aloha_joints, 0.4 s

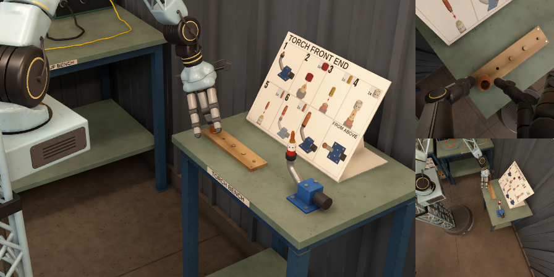R joints -33 46 -30 118 14 12 137, 679 4 929, 20 -27 -94, -75 -66 3, 39, tips 0 -32 176, 30 124 157, 0 30 178, -30 125 157. Torso joints 618. Base. Camera -516 -1257 1880, 59 63 -51, 74 -68 1
[-0.568, 0.803, -0.523, 2.052, 0.242, 0.217, 2.394, 0.26, 0.000, -0.032, 0.176, 0.030, 0.124, 0.157, 0.000, 0.030, 0.178, -0.030, 0.125, 0.157, 0.618, 0.000, 0.000, 0.000]

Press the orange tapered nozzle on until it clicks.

[-0.561, 0.814, -0.514, 2.049, 0.247, 0.207, 2.391, 0.17, 0.000, -0.025, 0.176, 0.030, 0.124, 0.158, 0.000, 0.023, 0.178, -0.030, 0.126, 0.156, 0.618, 0.000, 0.000, 0.000]
